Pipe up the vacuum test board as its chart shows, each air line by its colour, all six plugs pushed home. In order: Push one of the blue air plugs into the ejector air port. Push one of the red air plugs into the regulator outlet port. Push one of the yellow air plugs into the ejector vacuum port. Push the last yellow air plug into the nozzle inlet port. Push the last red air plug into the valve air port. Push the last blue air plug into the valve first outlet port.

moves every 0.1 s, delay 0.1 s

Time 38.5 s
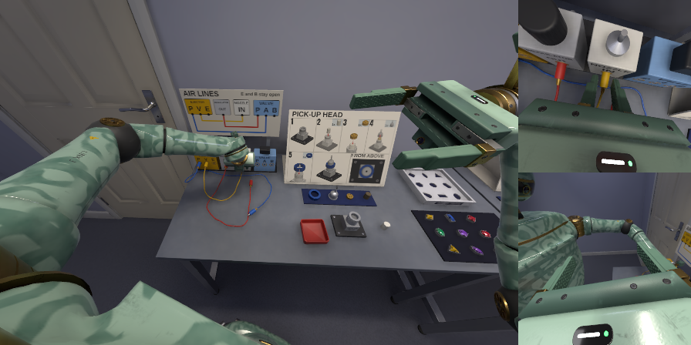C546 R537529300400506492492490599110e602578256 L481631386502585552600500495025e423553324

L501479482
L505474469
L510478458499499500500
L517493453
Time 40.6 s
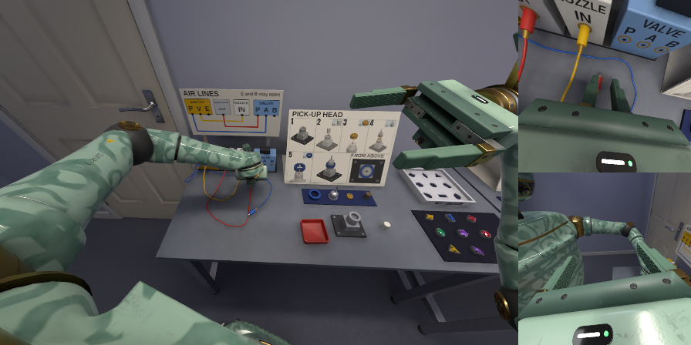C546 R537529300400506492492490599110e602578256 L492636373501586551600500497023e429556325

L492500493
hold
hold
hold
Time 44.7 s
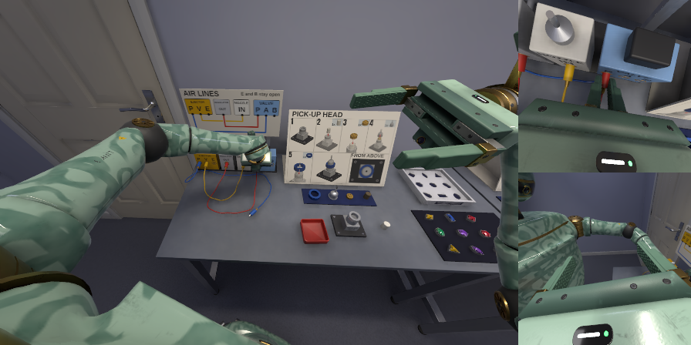C546 R537529300400506492492490599110e602578257 L496631386501586550600501496012e437555327

L500499498
L500499497
hold
hold
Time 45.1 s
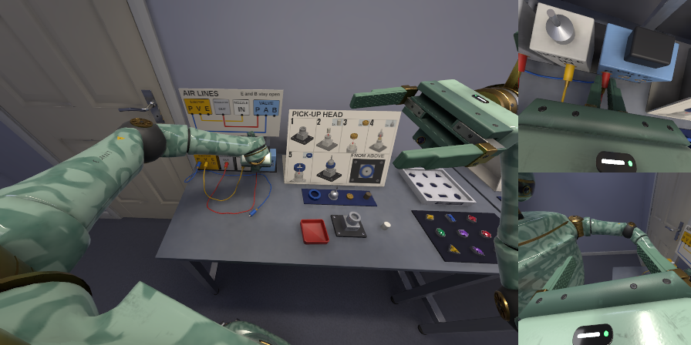C546 R537529300400506492492490599110e602578256 L496631385502585552600500496012e436555326

L500499499
hold
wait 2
L500499499500500500512
hold
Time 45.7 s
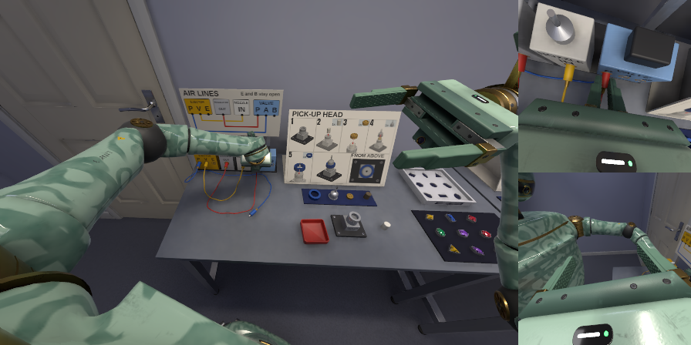C546 R537529300400506492492490599110e602578256 L496631386502585552600500496012e436555326

hold
hold
L499499499
L499491493
L499481485500499500500
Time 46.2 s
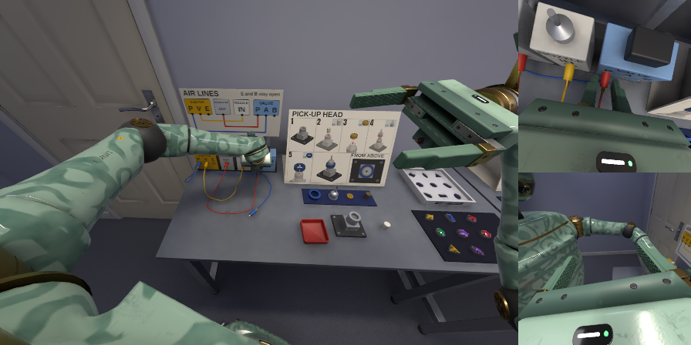C546 R537529300400506492492490599110e602578256 L496631385502586552600500496024e436555326

L499477479499491500500
L499482476497480500500
L500489477496472500500
L500493480496470500500
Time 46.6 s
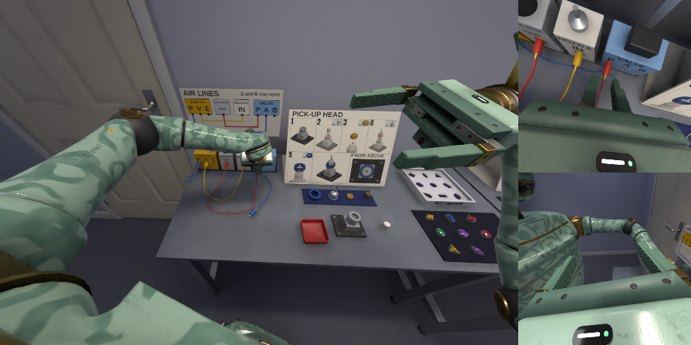C546 R537529300400506492492490599110e602578256 L496623378495586550600500509024e435549327

L499496481496470499500
L499498481496470499500
L499499481496469498500
L500500481496469498500
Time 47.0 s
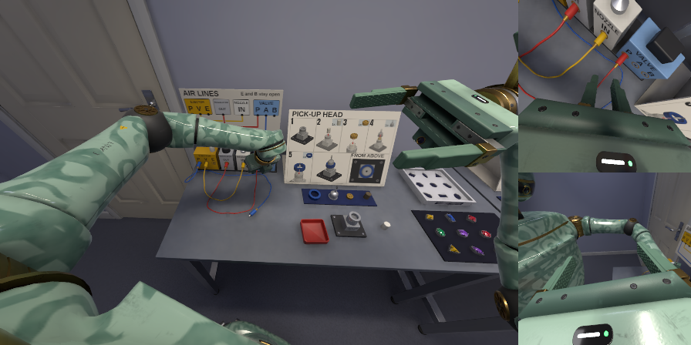C546 R537529300400506492492490599110e602578256 L496621370477589540586500550024e443548328

L499501481497470498500
L499501480497471497503
L499501481498471497500
L499502481498470497500
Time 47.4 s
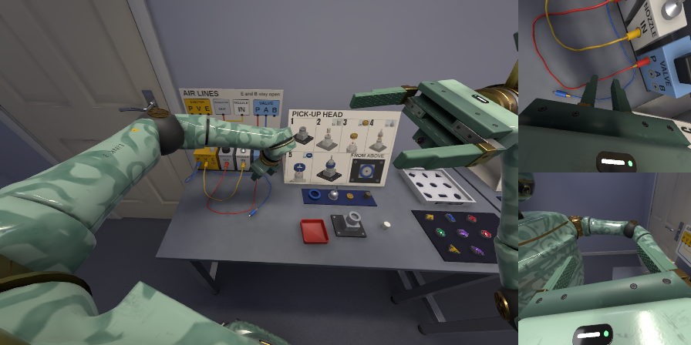C546 R537529300400506492492490599110e602578256 L495621362467592523557500582027e448550327

L500502481498470496500
L500503481498470496500
L499503482499471496500
L499503482500471496500
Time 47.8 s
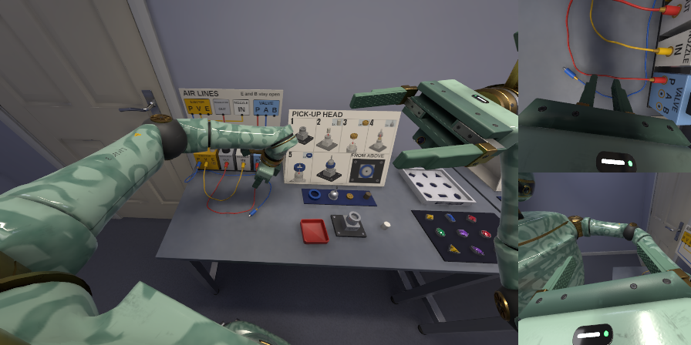C546 R537529300400506492492490599110e602578256 L495622354466594505516500599027e448553327

L499503482500470496500
L499504481500470496500
L499505482501470497500
L499506483501471497500
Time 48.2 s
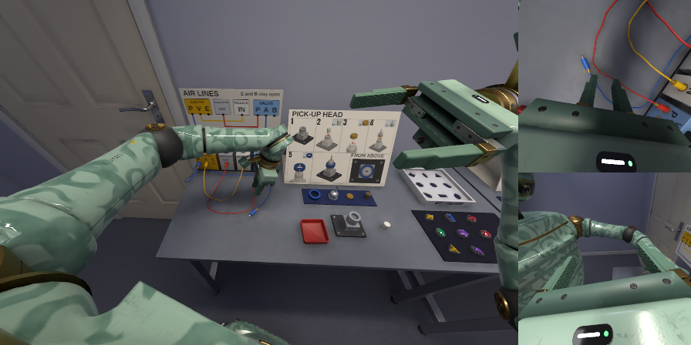C546 R537529300400506492492490599110e602578256 L495624346472596492473500596027e444558326

L498508482501471496500
L498510483502472496500
L498513486502478498500
L498515489501485499500
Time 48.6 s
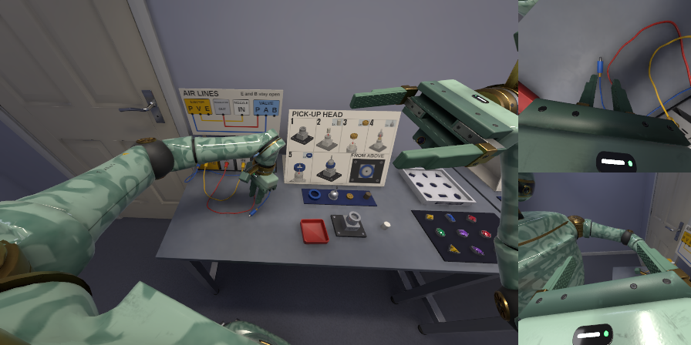C546 R537529300400506492492490599110e602578256 L495627339482597484436500577027e437566323

L498511493500492499500
L499505497
hold
hold
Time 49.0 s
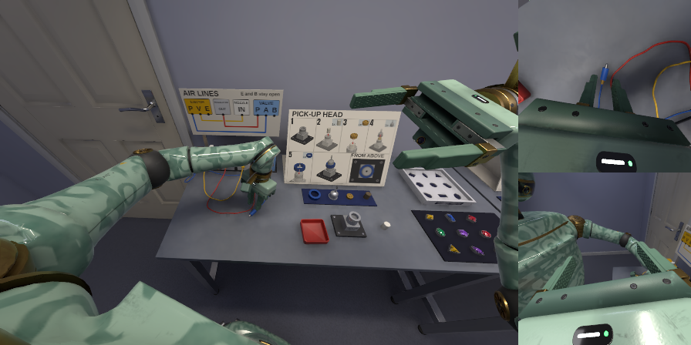C546 R537529300400506492492490599110e602578256 L494632336485597483425500566027e435570321

L500507499500501500500
L500513499
L500516498501501500500
L499514498501501500500
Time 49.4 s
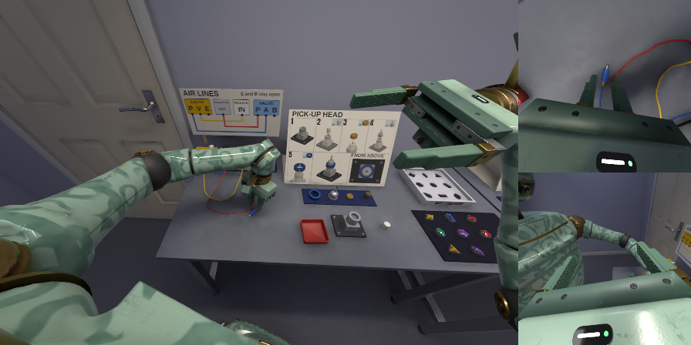C546 R537529300400506492492490599110e602578256 L494635336485597483426500567027e435572321

L499512498
L499509498
L499505499
hold
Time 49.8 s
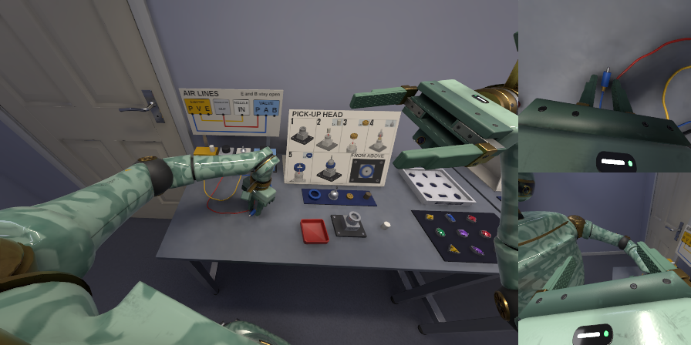C546 R537529300400506492492490599110e602578256 L494640335485597484426500568027e435575319

hold
L500500499500500500473
hold
hold
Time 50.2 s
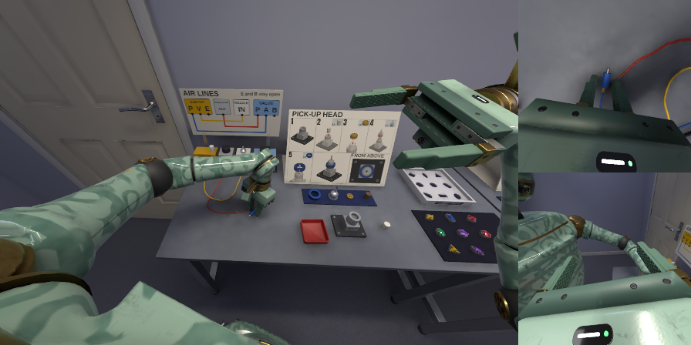C546 R537529300400506492492490599110e602578256 L494641335485597484426500568014e435575319

hold
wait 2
L500489502500503500500
L501478504500508500500
L501475505500516500500
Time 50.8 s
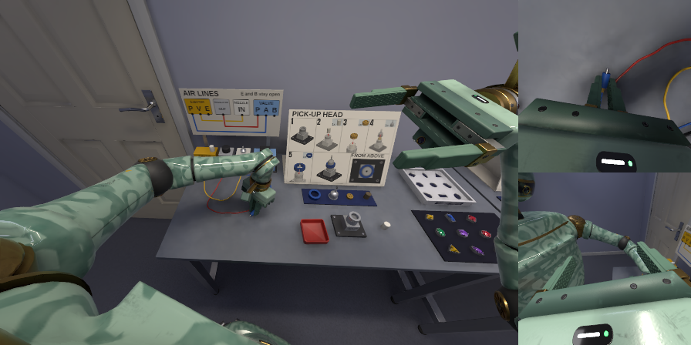C546 R537529300400506492492490599110e602578256 L494640335484597484427500569012e435574320

L501479504500524500500
L501482504500528500500
L502483504500529500500
L502484505500529501500
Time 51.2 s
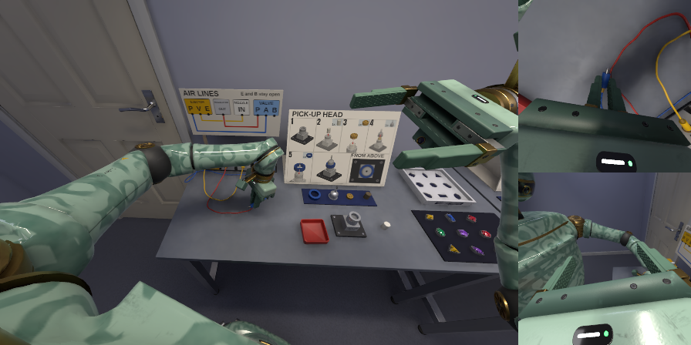C546 R537529300400506492492490599110e602578256 L494630338481598490452500588012e436567323

L503485507500529501500
L504486508500528500500
L505487510500528500500
L505488511500529500500
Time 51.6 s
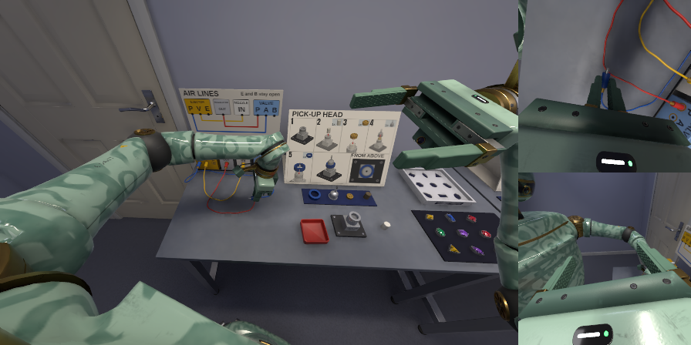C546 R537529300400506492492490599110e602578256 L496624341478597498492500600012e438559326

L506491512500529500500
L506495514501529499500
L507497515501529499500
L506500515500529500500
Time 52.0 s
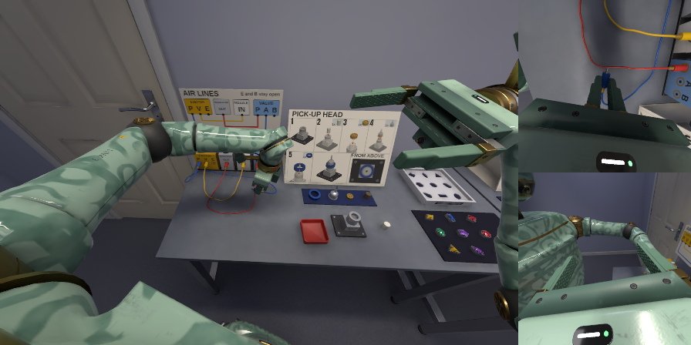C546 R537529300400506492492490599110e602578256 L498621346479598507534500594012e440554327

L507501515500529500500
L506503515501529500500
L506504515501529499500
L505505515500529499500
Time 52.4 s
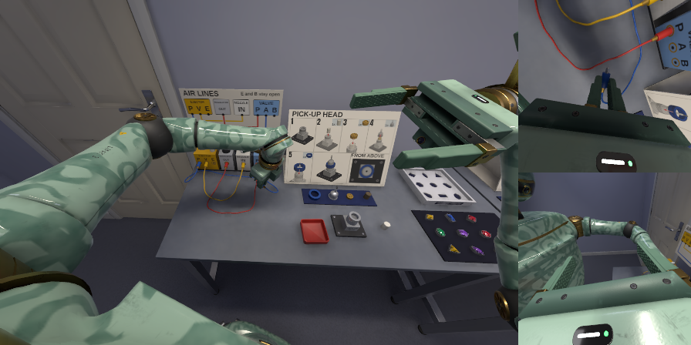C546 R537529300400506492492490599110e602578256 L501621353484598515570500571012e441552327

L504505514500529500500
L503506514501529500500
L503507514501529499500
L502508515500528499500
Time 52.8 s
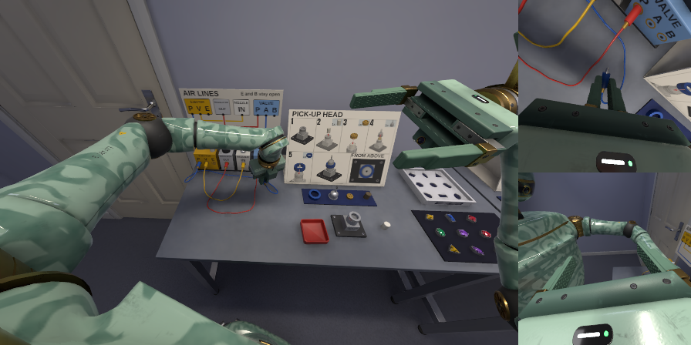C546 R537529300400506492492490599110e602578256 L503624359492598520593500536012e440552327

L501509515500526500500
L501510515501520500500
L501510514501512500500
L501506510500505500500
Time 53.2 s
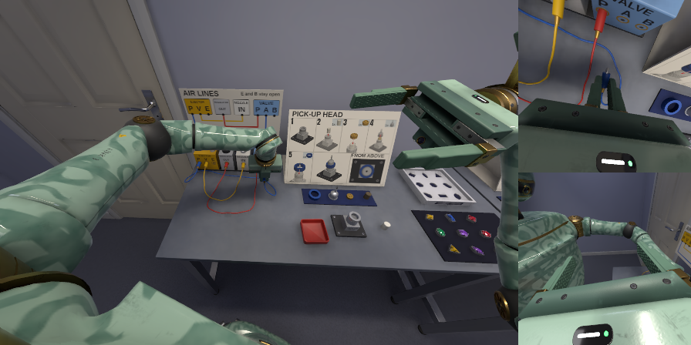C546 R537529300400506492492490599110e602578256 L503628365500598522600500500012e439554327

hold
L500500499
hold
L500500501
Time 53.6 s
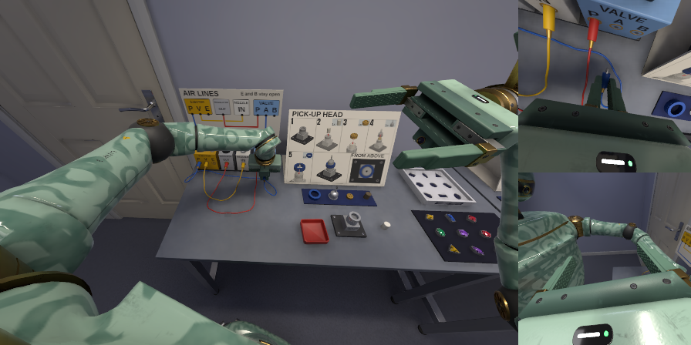C546 R537529300400506492492490599110e602578256 L504630368501598522600500496012e440555327

L500500507
L501500514
L501500518501501499500
L501500520
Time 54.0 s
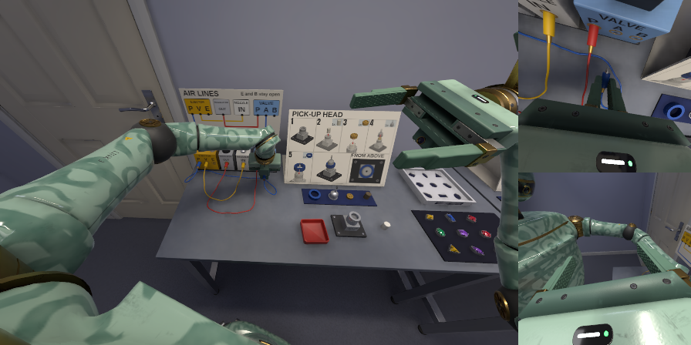C546 R537529300400506492492490599110e602578256 L504630371501598521600500496012e442555327

L500500520
L500499520
L501499517
L501499513
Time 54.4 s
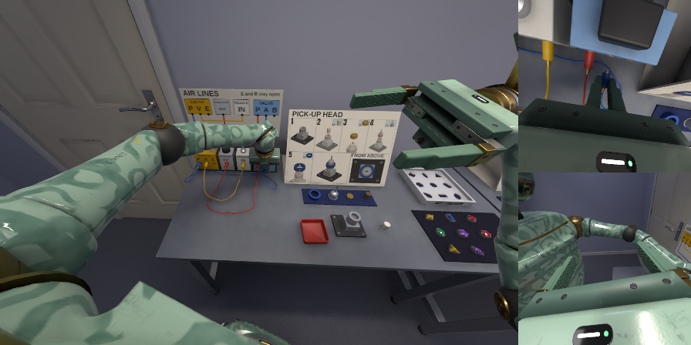C546 R537529300400506492492490599110e602578256 L504631379502598522600500495012e447556326

L501500511
L500499511
L501499511
L501499512501500500500
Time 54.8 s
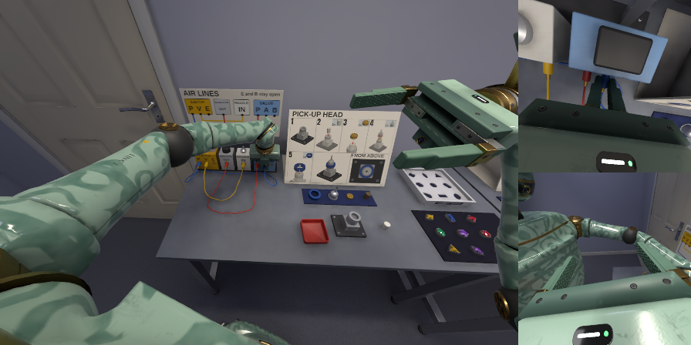C546 R537529300400506492492490599110e602578256 L504631384501598521600500495012e452557326

L501499511
hold
hold
hold
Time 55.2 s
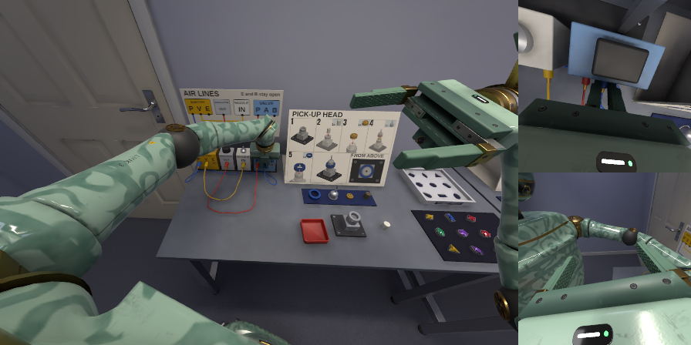C546 R537529300400506492492490599110e602578257 L504631386501598519600500495012e455557326

L501499503
L501499499
L501499497
L501499496
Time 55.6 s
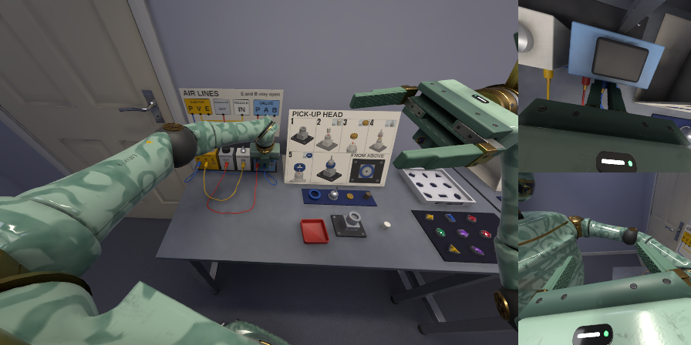C546 R537529300400506492492490599110e602578256 L504631385501598521600500495012e453557325

hold
hold
L500499499500500500500
hold
hold
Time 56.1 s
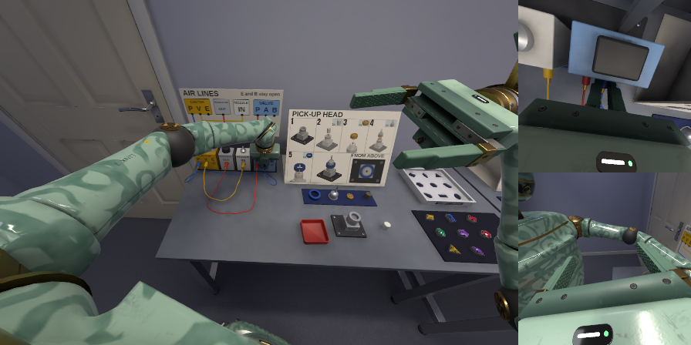C546 R537529300400506492492490599110e602578256 L504631385501597522600500495012e452557325

hold
L500499499
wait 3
L500499499500500500512
hold
hold
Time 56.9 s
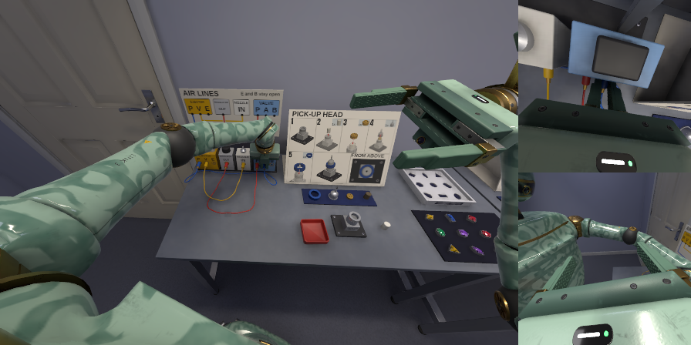C546 R537529300400506492492490599110e602578256 L504631385501597522600500495024e452557326

L500494496
L500486489
L497476482502500500500
L494468476505500500500
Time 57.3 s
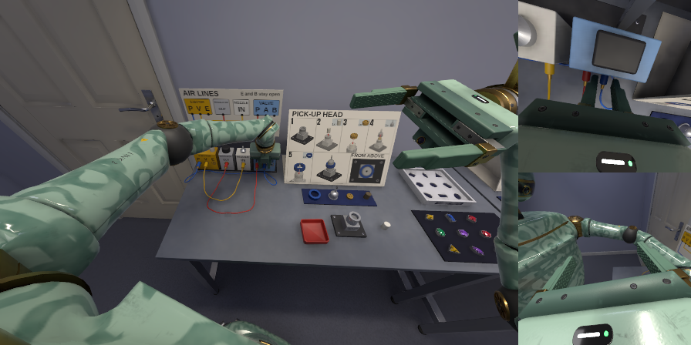C546 R537529300400506492492490599110e602578256 L504628383501597522600500495024e450555326

L489465472509500499500
L484466470512500499500
L479468469514500499500
L476470469514500500536
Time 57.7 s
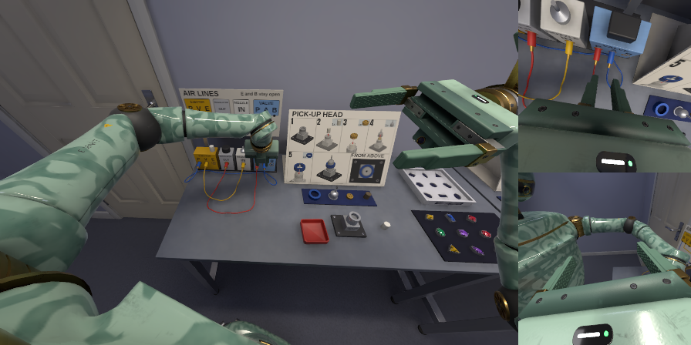C546 R537529300400506492492490599110e602578256 L500614373502594535600500495024e433546327

L474472470514499500500
L474474471513499500500
L478479475510499500500
L484484481506500500500
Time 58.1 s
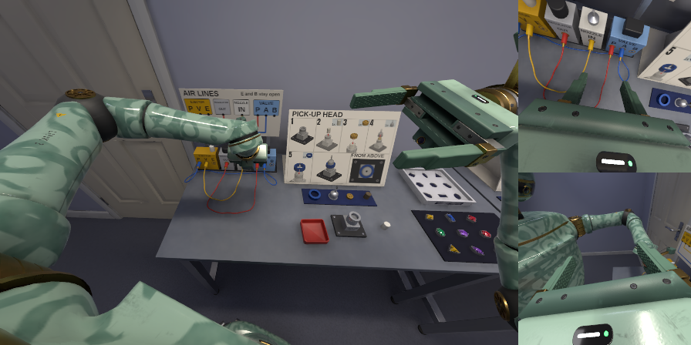C546 R537529300400506492492490599110e602578256 L490602360503584553600500495060e418539324

L490490489
L496496496501500501500
hold
hold
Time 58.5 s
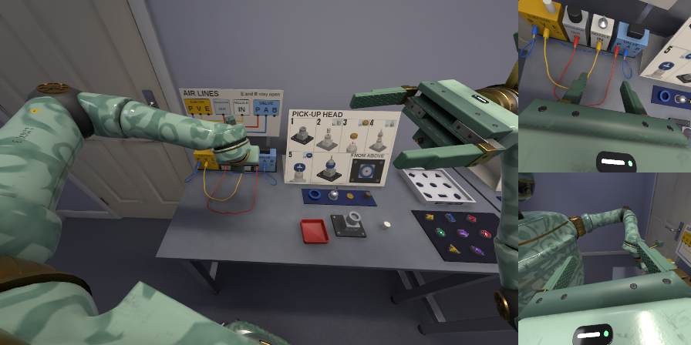C546 R537529300400506492492490599110e602578256 L486598355503581558600500495060e414536323

hold
hold
hold
hold
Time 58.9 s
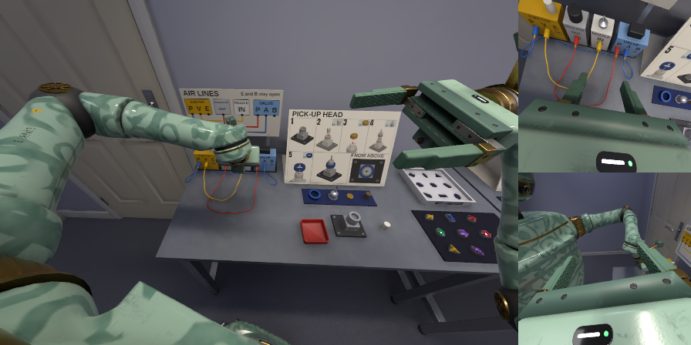C546 R537529300400506492492490599110e602578256 L486598355502581558600500496060e414536323

hold
hold
hold
hold
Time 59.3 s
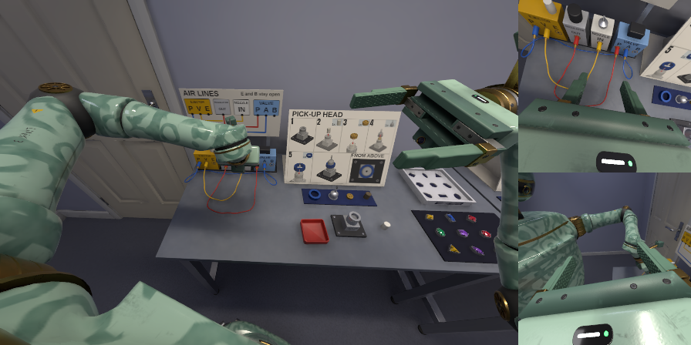C546 R537529300400506492492490599110e602578256 L486598355502581558600500496060e414536323

done
